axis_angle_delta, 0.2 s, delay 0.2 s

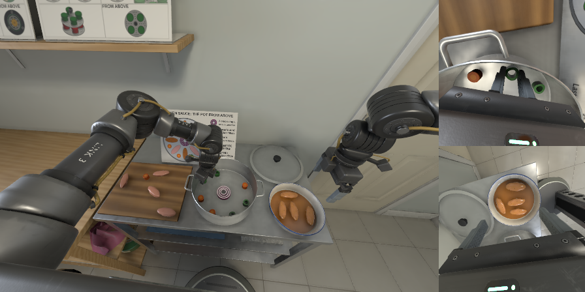R 439 -320 226, 0 0 -100, -100 2 0, 110. L 524 125 47, 7 18 -98, 93 -37 -1, 25. Base. Camera 132 8 665, 71 7 -70, 10 -99 0

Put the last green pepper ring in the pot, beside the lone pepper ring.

right position: 0.0 0.0 0.0
left position: 0.0 0.1 -2.1; gripper: 1.9
